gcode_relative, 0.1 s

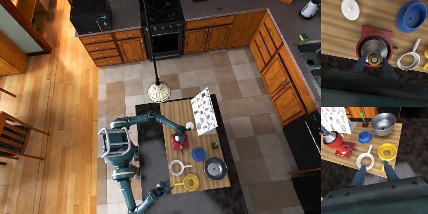R 422 -344 1219, 64 30 -70, 42 -91 -1, 49. L 585 57 1162, 0 0 -100, -4 -100 0, 45. Base. Camera 446 -385 2900, 0 41 -91, 99 -15 -7

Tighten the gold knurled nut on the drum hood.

T2 G91 G1 X0.0 Y0.1 Z0.0 A-0.3 B0.0 C11.4 S44.9
